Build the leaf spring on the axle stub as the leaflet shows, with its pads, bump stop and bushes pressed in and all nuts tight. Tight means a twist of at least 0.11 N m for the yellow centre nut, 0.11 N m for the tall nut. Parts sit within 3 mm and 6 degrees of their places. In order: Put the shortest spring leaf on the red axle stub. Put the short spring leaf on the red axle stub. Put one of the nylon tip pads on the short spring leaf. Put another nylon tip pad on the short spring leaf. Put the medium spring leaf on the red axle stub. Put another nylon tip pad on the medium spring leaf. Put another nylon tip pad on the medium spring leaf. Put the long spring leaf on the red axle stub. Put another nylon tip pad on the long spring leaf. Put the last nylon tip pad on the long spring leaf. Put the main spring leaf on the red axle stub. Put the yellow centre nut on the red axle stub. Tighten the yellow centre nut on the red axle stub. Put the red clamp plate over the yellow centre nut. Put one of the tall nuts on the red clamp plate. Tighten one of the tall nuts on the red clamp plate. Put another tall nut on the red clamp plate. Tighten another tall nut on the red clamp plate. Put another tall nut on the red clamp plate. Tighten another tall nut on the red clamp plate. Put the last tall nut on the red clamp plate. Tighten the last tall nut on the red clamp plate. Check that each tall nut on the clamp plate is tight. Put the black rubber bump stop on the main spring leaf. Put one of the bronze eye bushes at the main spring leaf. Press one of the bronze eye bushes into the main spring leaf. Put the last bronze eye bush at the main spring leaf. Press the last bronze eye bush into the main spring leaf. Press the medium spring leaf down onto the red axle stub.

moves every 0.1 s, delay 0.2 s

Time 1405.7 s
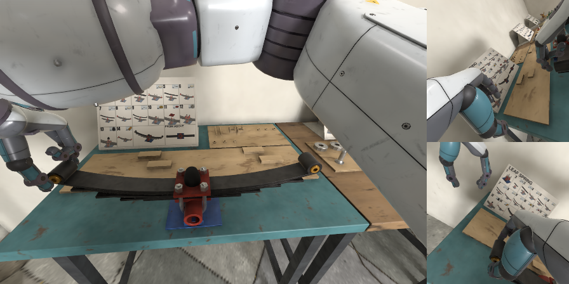C531 R411558320500600500496500600037t522518653i521598654m508554593e525492318 L364550351519597518431526432057t521481653i530403655m506404655e325530217 E496531

Rt500504500i500495500
Rt500503500i501495500
Rt500503500
Rt500499500i500499500
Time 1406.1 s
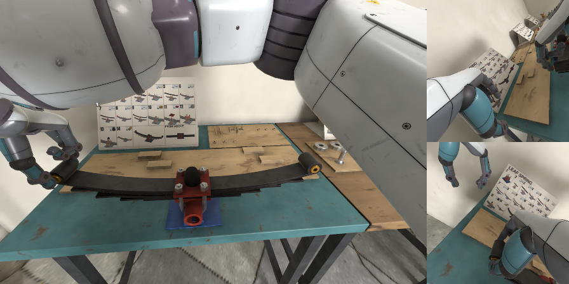C531 R411558320500600500496500600029t522524653i522593655m508554593e525492318 L364550351519597518431526432057t521481653i530403655m506404655e325530217 E496531

Rt500503499i500496499m500500499
Rt500501500i500499500m500500499
Rt500500501i500501500m500500501
Rt500499500m500500501
Rt500499500i500502500
Rt500498500i500502500
Rt500496500i500504500
hold
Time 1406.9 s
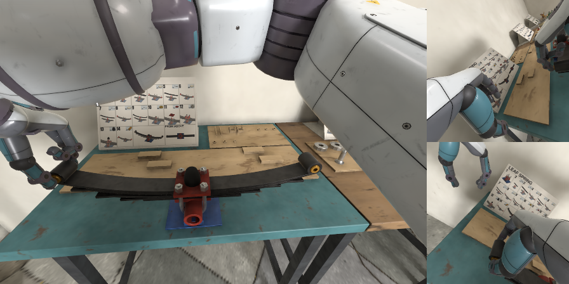C531 R411558320500600500496500600029t521524653i522593655m508554593e525492318 L364550351519597518431526432057t521481653i530403655m506404655e325530217 E496531

Ri499502500
hold
Rt500499500
hold
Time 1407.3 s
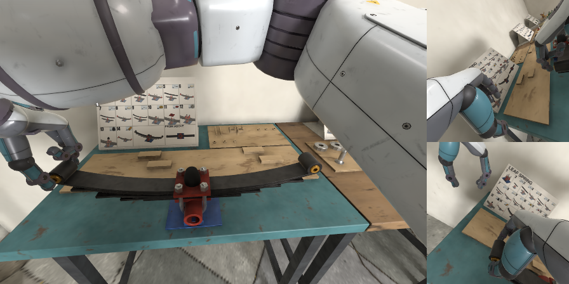C531 R411558320500600500496500600034t521520653i521596655m508554593e525492318 L364550351519597518431526432057t521481653i530403655m506404655e325530217 E496531

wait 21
R500500501
R499499502
R499499503
hold
R500500502
hold
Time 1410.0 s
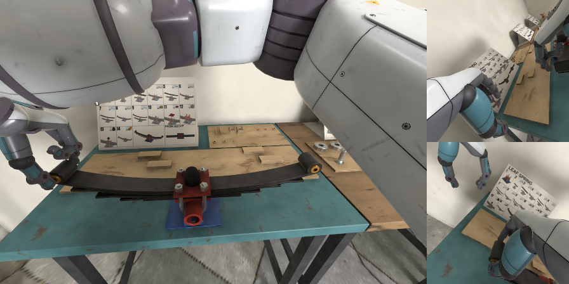C531 R411558321500600500496500600035t521520653i521596655m508554593e525492318 L364550351519597518431526432057t521481653i530403655m506404655e325530217 E496531

hold
hold
R500500501
R500500502
hold
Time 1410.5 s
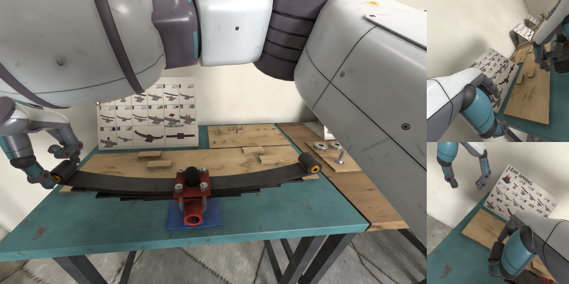C531 R411558321500600500496500600035t521519653i521596655m508554593e525493318 L364550351519597518431526432057t521481653i530403655m506404655e325530217 E496531

hold
hold
R500498499
R500496498
R500493498
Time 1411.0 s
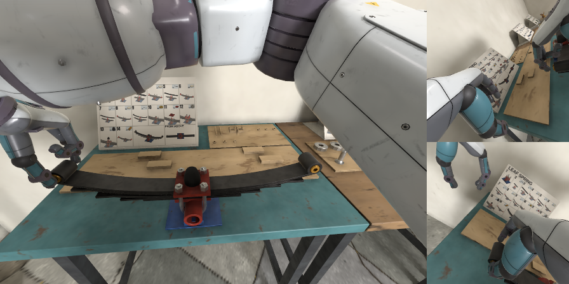C531 R411558322500600500496500600035t521519653i521596655m508554593e525493318 L364550351519597518431526432057t521481653i530403655m506404655e325530217 E496531

R500492498e500492496
R500492497
R500494496
R500497496
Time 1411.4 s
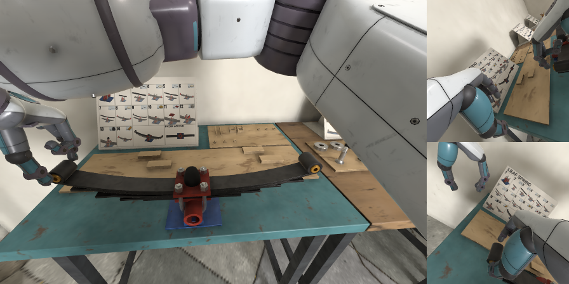C531 R411555321500600500496500600035t521519653i521596655m508554593e525491317 L364549351519597518431526432057t521481653i530403655m506404655e325529217 E496531

R501499496
R501500496
R501500496
R500500497
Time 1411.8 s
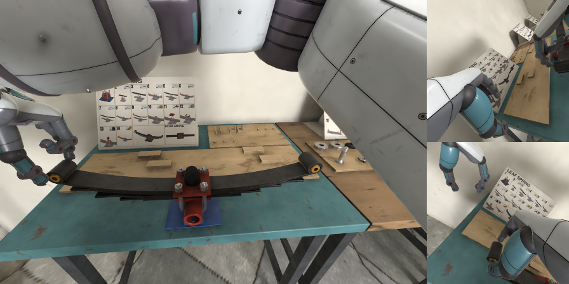C531 R411553319500600500496500600035t521519653i521596655m508554593e525489316 L364549351519597518431526432057t521481653i530403655m506404655e325529217 E496531

R500500497
R499501497
R499501497
hold
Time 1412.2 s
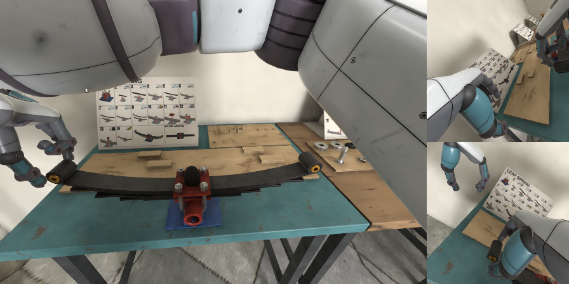C531 R411553318500600500496500600036t521519653i522598655m509554593e525489316 L364549351519597518431526432057t521481653i530403655m506404655e325529217 E496531

hold
Ri500497500
Ri500496500
hold
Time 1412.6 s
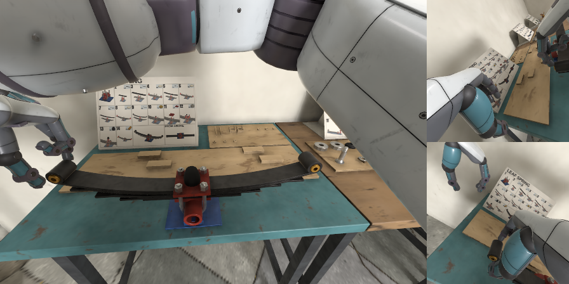C531 R411553317500600500496500600037t521519653i521599655m509554593e525489316 L364549351519597518431526432057t521481653i530403655m506404655e325529217 E496531

Ri500495500
R500501499
R500501498i500494499
hold
R500501498
R501500497i500493500
hold
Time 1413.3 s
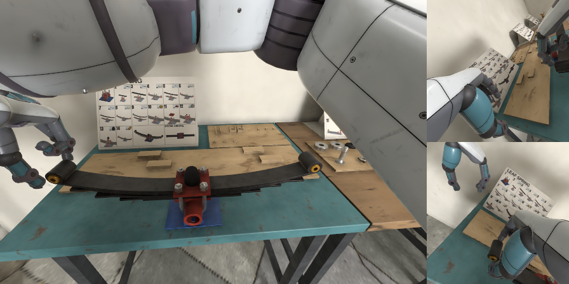C531 R411553317500600500496500600037t521519653i521598654m509554593e525489316 L364549351519597518431526432057t521481653i530403655m506404655e325529217 E496531

R500500497
Ri501491499
hold
Ri501490499
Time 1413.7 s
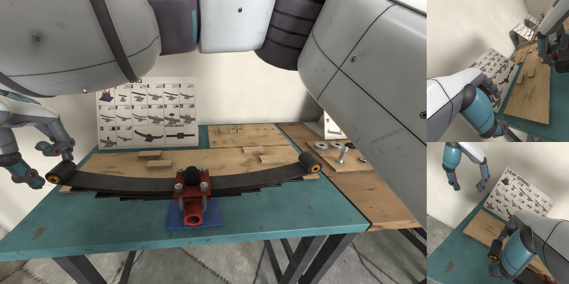C531 R411553317500600500496500600037t521519653i521600655m509554593e525489316 L364549351519597518431526432057t521481653i530403655m506404655e325529217 E496531

hold
Ri500490500
hold
Ri501489499
R500501497
R501501496i501488499
hold
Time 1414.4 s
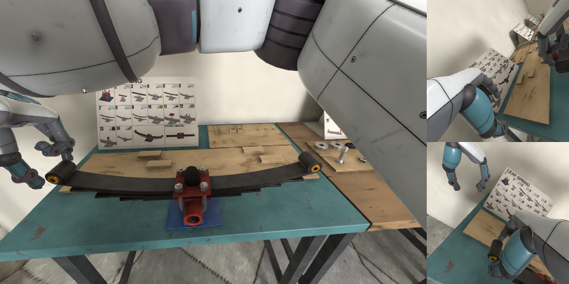C531 R411553317500600500496500600037t521519653i521599655m509554593e525489316 L364549351519597518431526432057t521481653i530403655m506404655e325529217 E496531

R500500496
Ri501488499
R499500496
R500500496i501487499
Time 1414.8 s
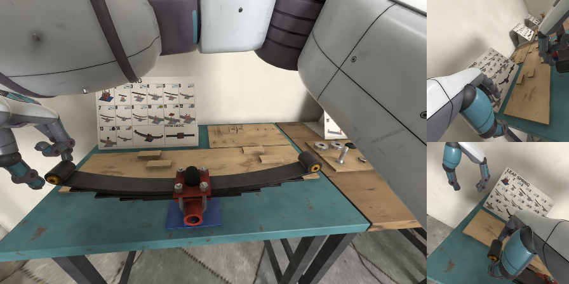C531 R411553316500600500496500600036t521519653i521598655m508554593e525489316 L364549351519597518431526432057t521481653i530403655m506404655e325529217 E496531

hold
hold
R500500496i501486499
hold
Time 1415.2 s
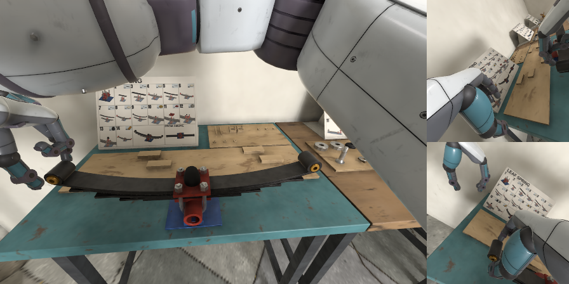C531 R411553316500600500496500600036t521519653i521598655m508554593e525489316 L364549351519597518431526432057t521481653i530403655m506404655e325529217 E496531

hold
hold
Ri501485498
hold
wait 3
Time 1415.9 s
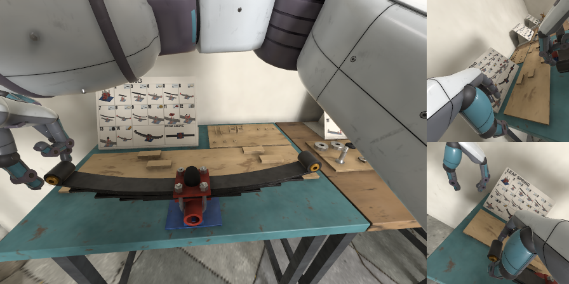C531 R411553316500600500496500600036t521519653i521597655m509554593e525489316 L364549351519597518431526432057t521481653i530403655m506404655e325529217 E496531

hold
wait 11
Ri500487499
hold
hold
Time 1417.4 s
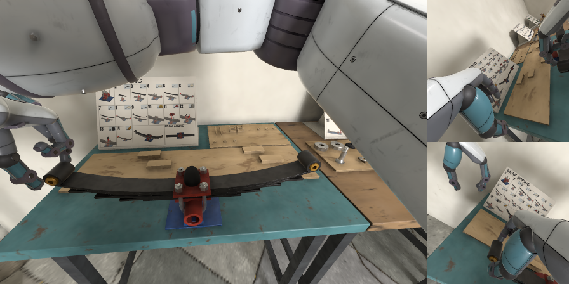C531 R411553316500600500496500600035t521519653i522596654m509554593e525489316 L364549351519597518431526432057t521481653i530403655m506404655e325529217 E496531

hold
hold
hold
hold
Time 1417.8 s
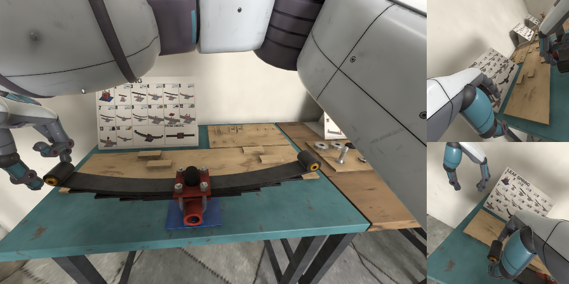C531 R411553316500600500496500600035t521519653i521596655m509553592e525489316 L364549351519597518431526432057t521481653i530403655m506404655e325529217 E496531

Ri500488499
hold
hold
Ri501488499
hold
Ri501489499
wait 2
R500500499
R500500501
R500500502
R500500503i500491499
R499501503
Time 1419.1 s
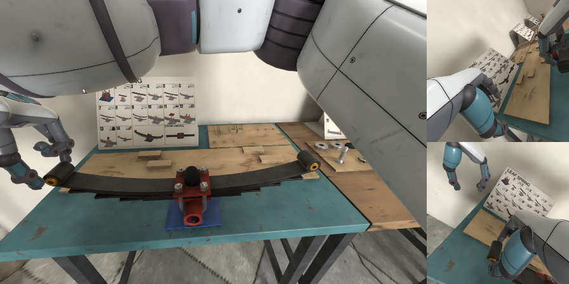C531 R411553317500600500496500600034t521519653i522594655m509553592e525489316 L364549351519597518431526432057t521481653i530403655m506404655e325529217 E496531

R499502502i499493499
R499504501i499495499
R500505500i499496499
R500506499i499499500
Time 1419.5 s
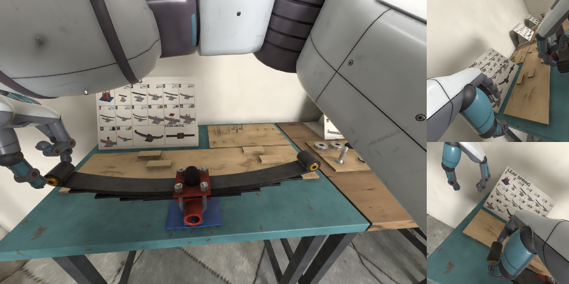C531 R411554318500600500496500600032t521519653i522592654m509553592e525490317 L364549351519597518431526432057t521481653i530403655m506404655e325529217 E496531

R500507499i499503501
R500506500i499504501
R500504500
R500503500i500502500
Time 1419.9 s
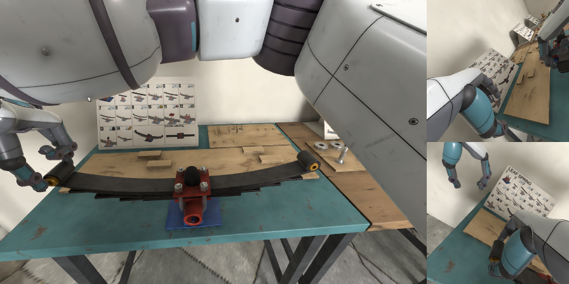C531 R411556317500600500496500600034t521519653i521593655m508554593e524491317 L364549351519597518431526432057t521481653i530403655m506404655e325529217 E496531

R500502500
R500502500i500501500
hold
hold
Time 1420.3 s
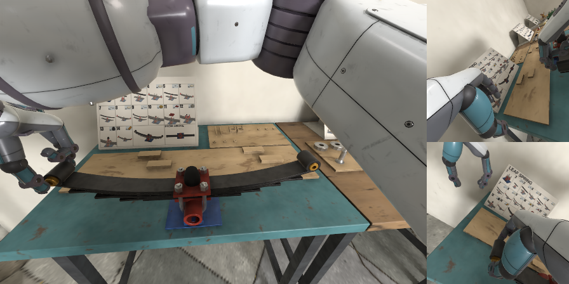C531 R411558317500600500496500600035t521519653i521596655m508554593e524492317 L364549351519597518431526432057t521481653i530403655m506404655e325529217 E496531

hold
R500500501
hold
R500500501
R500500501
hold
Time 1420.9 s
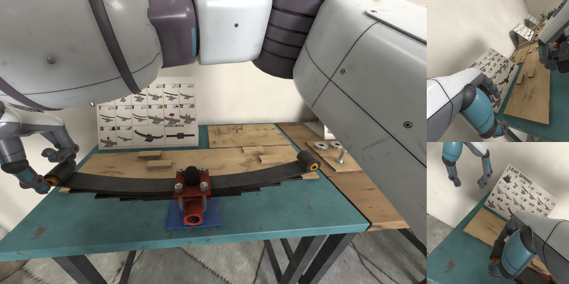C531 R411558318500600500496500600035t521519653i521596655m508554593e524492318 L364549351519597518431526432057t521481653i530403655m506404655e325529217 E496531

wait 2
R500500501
hold
R501500502
hold
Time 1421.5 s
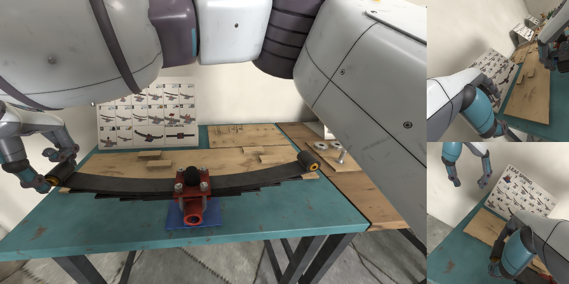C531 R411558318500600500496500600035t521519653i521596655m508554593e524492318 L364549351519597518431526432057t521481653i530403655m506404655e325529217 E496531

hold
hold
hold
R499500501
R499500502
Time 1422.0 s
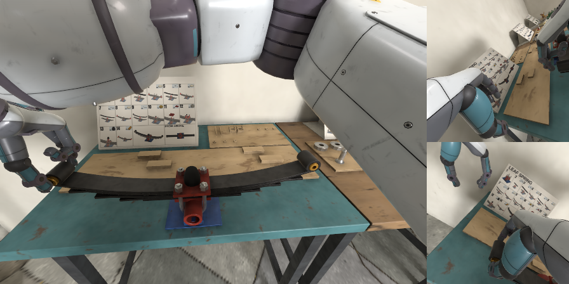C531 R411558319500600500496500600035t521519653i521596655m508554593e525492318 L364549351519597518431526432057t521481653i530403655m506404655e325529217 E496531

R500500502
hold
hold
hold
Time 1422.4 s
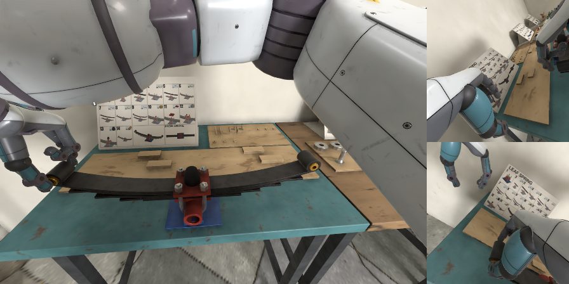C531 R411558319500600500496500600035t521519653i521596655m508554593e525492318 L364549351519597518431526432057t521481653i530403655m506404655e325529217 E496531

R500500501e500496498
hold
R500499501
R500499502
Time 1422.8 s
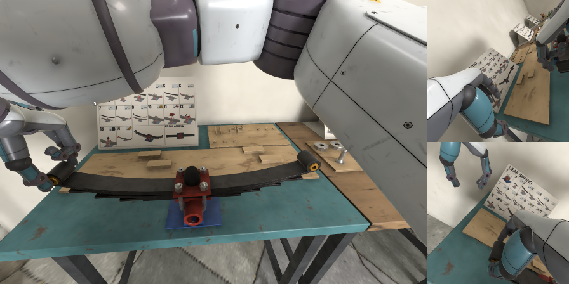C531 R411558319500600500496500600035t521519653i521596655m508554593e525492317 L364549351519597518431526432057t521481653i530403655m506404655e325529217 E496531

hold
hold
hold
hold
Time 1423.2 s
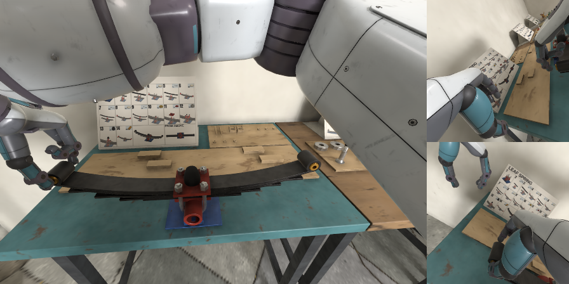C531 R411557320500600500496500600035t521519653i521596655m508554593e525491317 L364549351519597518431526432057t521481653i530403655m506404655e325529217 E496531

hold
hold
hold
hold
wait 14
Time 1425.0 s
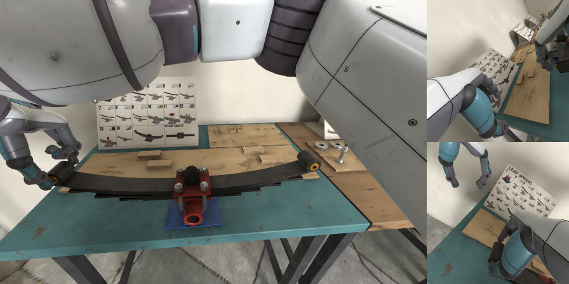C531 R411557320500600500496500600035t521519653i521596655m508554593e525491317 L364549351519597518431526432057t521481653i530403655m506404655e325529217 E496531

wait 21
R500500499
hold
R500501498
hold
R500500499
hold
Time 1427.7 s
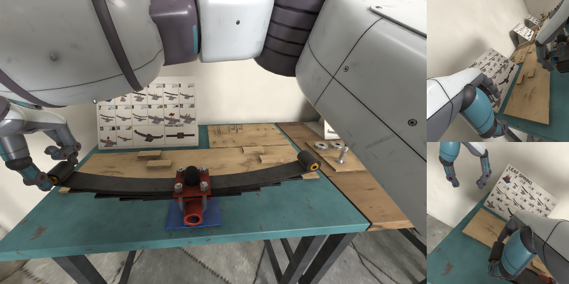C531 R411558319500600500496500600035t521519653i521596655m508554593e525491317 L364549351519597518431526432057t521481653i530403655m506404655e325529217 E496531

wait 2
Rt500504500i500496500
Rt500505500i500494500
Rt500505500
Rt500505500i501494500
Rt500499500i501494500
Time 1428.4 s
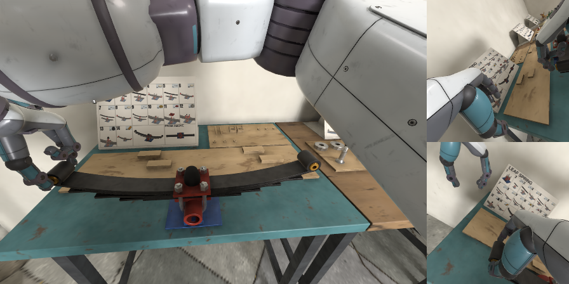C531 R411557319500600500496500600031t521522653i521593655m508554593e525491317 L364549351519597518431526432057t521481653i530403655m506404655e325529217 E496531

Rt500501500i500498500
Rt501512498i501488498m500500498
Rt502525495i503478495m500499496
Rt503532492i505471491
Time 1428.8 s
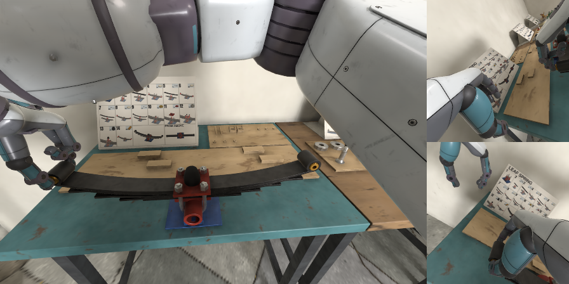C531 R411557319500600500496500600029t521522654i522589655m508554593e525491317 L364549351519597518431526432057t521481653i530403655m506404655e325529217 E496531

Rm500500496
Rt503532492i504472491m500500496
Rt503532492m500500496
Rm499500496
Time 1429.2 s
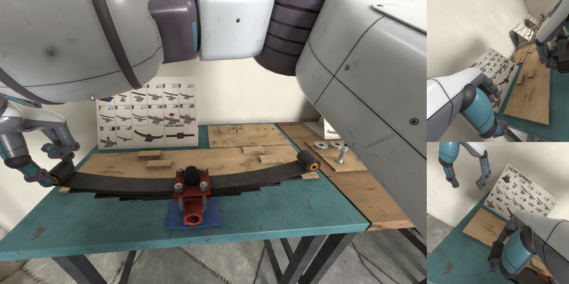C531 R411557319500600498497502600022t521526653i523585654m509554589e524491318 L364549351519596519431526432057t521481653i530403655m506404655e325529218 E496531

Rm499500496
hold
Rt504537491i504469490m500500496
Rm500500496
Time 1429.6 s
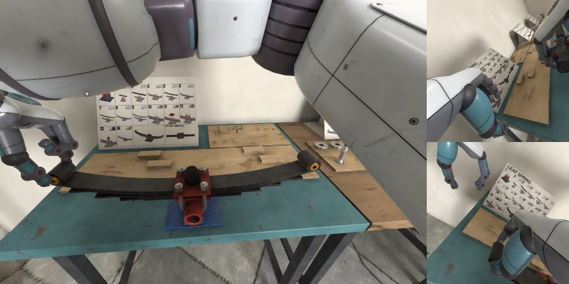C531 R410554319499600498497502600028t520522653i523586655m509555585e524490317 L364549351519596519431526432057t521481653i530403655m506404655e325530218 E496531

hold
Rm500501497
R502515501
hold
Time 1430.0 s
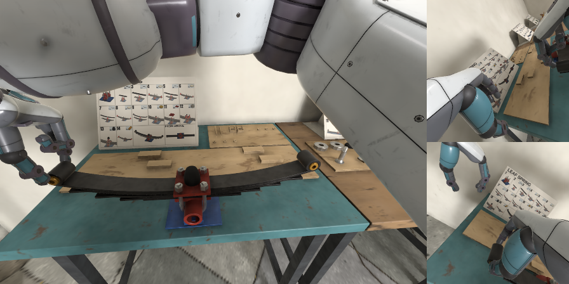C531 R410554319499600499496501600027t520523653i522586655m509555580e525490317 L364549351519596519431526432057t521481653i530403655m506404655e325530218 E496531

R502515500t504536491
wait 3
R502515500
hold
R502516500
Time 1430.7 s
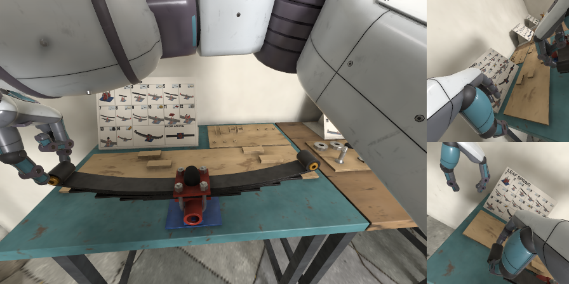C530 R410554319499600500496500600026t521524653i522586655m509556579e525490317 L364549351519596519431526432057t521481653i530403655m506404655e325530218 E496531

hold
R502516500
R502515500
R502515499
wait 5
R502515499
hold
R502515498t503533491
hold
R503516498
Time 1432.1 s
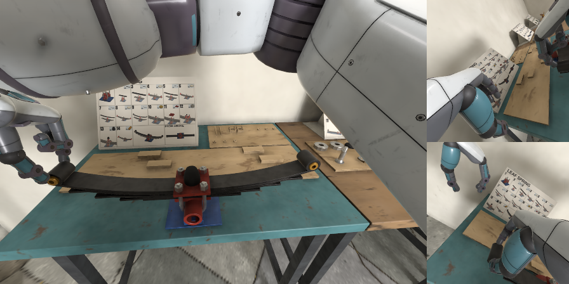C531 R410554319499600500496500600023t521527653i522586655m509556579e525490317 L364549351519596519431526432057t521481653i530403655m506404655e325529218 E496531

hold
Ri505468490
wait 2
R502513500t501518496i503482496
R502511501t500502500i500498500
R502511501t500499500i500501500
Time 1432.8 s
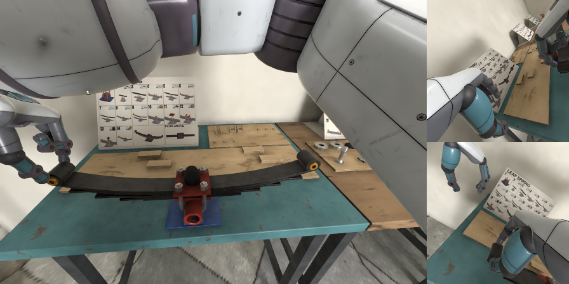C531 R410554318498600500495500600022t522528653i522587655m509556579e525490317 L364549351519596519431526432057t521481653i530403655m506404655e325529218 E496531

hold
Rt499499500i499501500
Rt499498500i499501500
Rt499494500i499505500
Rt499490501i499510500m500499506
Rt498486501i498513500m500500507
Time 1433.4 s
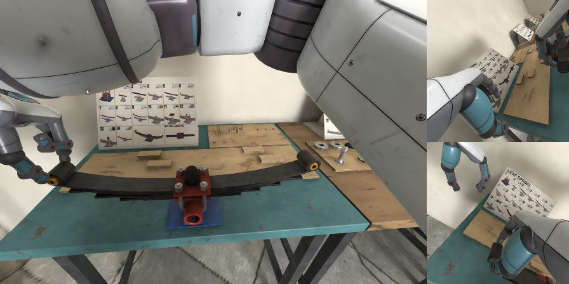C531 R411554318499600500495500600024t522527652i522588654m509556579e525490317 L364549351519596519431526432057t521481653i530403655m506404655e325529218 E496531

Rt498489501i499507500m500500507
Rt498492501i500501500m499500507
R500503500m499499506
R500496500m500499505
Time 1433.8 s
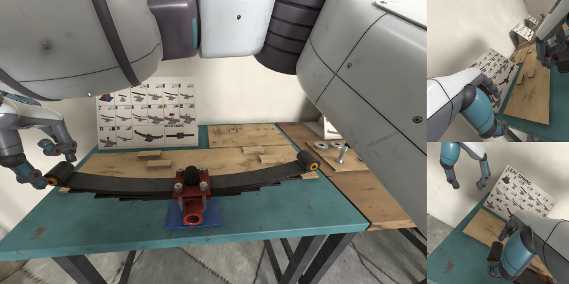C531 R411556318500600499496501600040t522517653i521600654m509555586e525490317 L364549351519597518431526432057t521481653i530403655m506404655e325529217 E496531

R501493499t500501500m500500503
R500493500m500500502
R500494500
R500497499
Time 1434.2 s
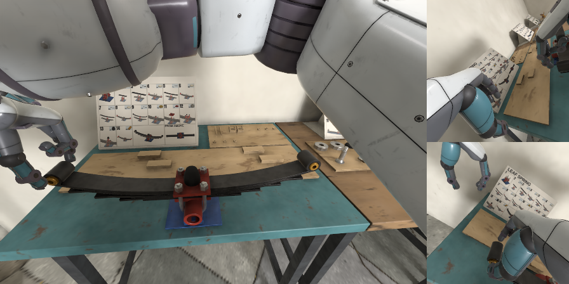C531 R411554318500600500496500600039t522517653i521599655m508554592e525490317 L364549351519596518431526432057t521481653i530403655m506404655e325529218 E496531

R500498498
R500499498
hold
hold
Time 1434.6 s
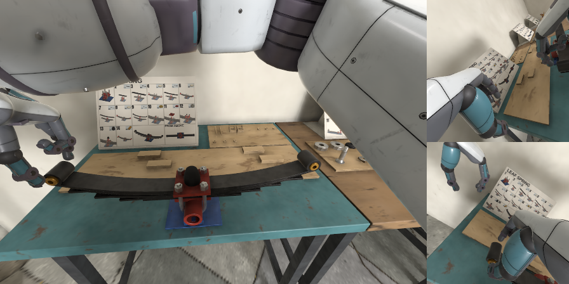C531 R411553318500600500496500600038t522517653i521599655m508554593e525489316 L364549351519597518431526432057t521481653i530403655m506404655e325529217 E496531

hold
R500500500498499500500
R500500500496499500500
R500501502494499500500
R500502504492500499500
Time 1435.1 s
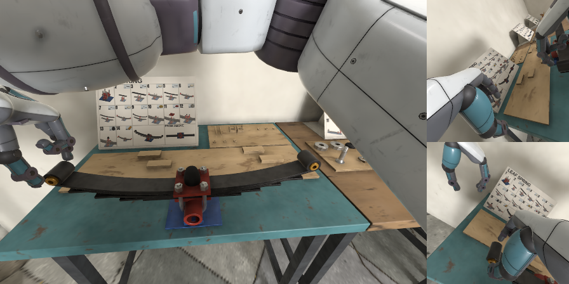C531 R411553317500600498495502600038t522517653i521599655m508554593e525489317 L364549351519596518431526432057t521481653i530403655m506404655e325529217 E496531

R500503505491500499500e502508504
R499503504490500499500
R499502503489500500500
R499502502489500500500
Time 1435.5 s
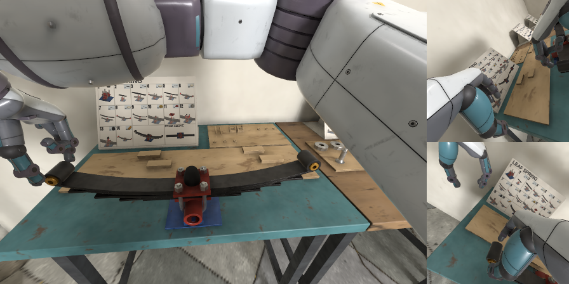C531 R411553318501599486494514599038t522517653i521599655m508554593e526493318 L364549351519597518431526432057t521481653i530403655m506404655e325529217 E496531

R500502502491500500500
R500503501493500499500
R499501500496500499500
R499501499497500500500
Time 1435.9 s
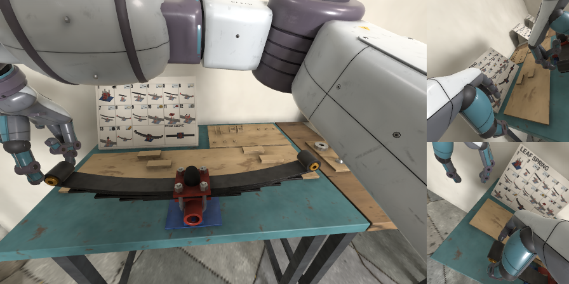C531 R411554318501596471495529596038t522517653i521599655m508554593e527499321 L364549351519597518431526432057t521481653i530403655m506404655e325529217 E496531

R500501498
R501501498
R500500497
R500500498
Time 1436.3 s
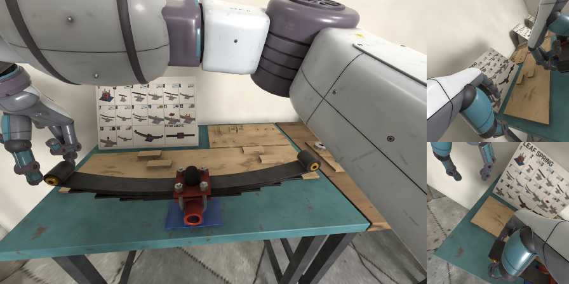C531 R411555318501595469495531595038t522517653i521599655m508554593e527500321 L364549351519597518431526432057t521481653i530403655m506404655e325529217 E496531

hold
hold
hold
R500500498
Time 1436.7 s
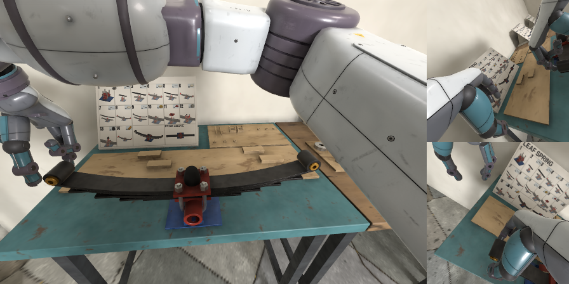C531 R411555317501595469495531595038t522517653i521599655m508554593e527500321 L364549351519597518431526432057t521481653i530403655m506404655e325529217 E496531

R500500497
R500500497
R500501498
R501500498
